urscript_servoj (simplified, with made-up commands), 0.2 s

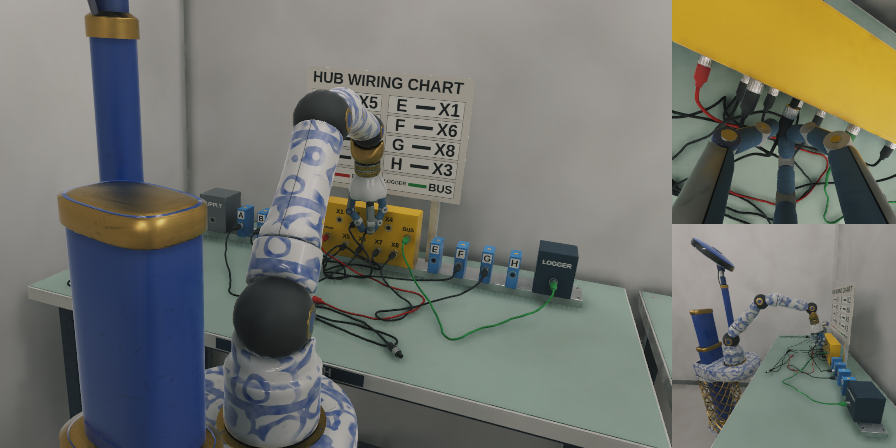R joints -22 38 -7 68 3 60 98, 649 185 123, 24 4 -97, 14 -99 -1, 7, tips 0 -15 147, 6 9 145, -5 6 144. Torso joints 472. Base. Camera -489 -432 545, 81 50 -31, 54 -84 6
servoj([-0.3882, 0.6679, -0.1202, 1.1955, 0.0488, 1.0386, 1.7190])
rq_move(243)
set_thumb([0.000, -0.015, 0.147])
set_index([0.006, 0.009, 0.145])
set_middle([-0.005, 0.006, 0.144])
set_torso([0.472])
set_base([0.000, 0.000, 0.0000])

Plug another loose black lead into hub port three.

servoj([-0.3863, 0.6778, -0.1202, 1.1766, 0.0491, 1.0457, 1.7186])
rq_move(255)
set_thumb([0.000, -0.001, 0.140])
set_index([-0.003, -0.001, 0.138])
set_middle([0.002, -0.001, 0.138])
set_base([0.000, 0.000, -0.0001])
